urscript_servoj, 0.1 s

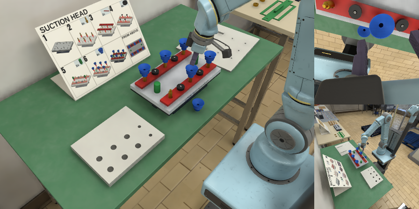R joints 2 6 -7 128 1 44 -56, 429 -35 207, 18 9 -98, 44 -90 0, 59. Torso joints 530. Base. Camera 31 583 769, 46 -50 -73, -74 -67 0
servoj([0.0402, 0.0991, -0.1232, 2.2351, 0.0141, 0.7653, -0.9735])
rq_move(47)
set_torso([0.530])
set_base([0.000, 0.000, 0.0000])

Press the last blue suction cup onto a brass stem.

servoj([-0.0135, 0.0137, -0.1177, 2.2361, -0.1171, 0.9014, -0.7616])
rq_move(44)
set_base([0.000, 0.000, 0.0001])
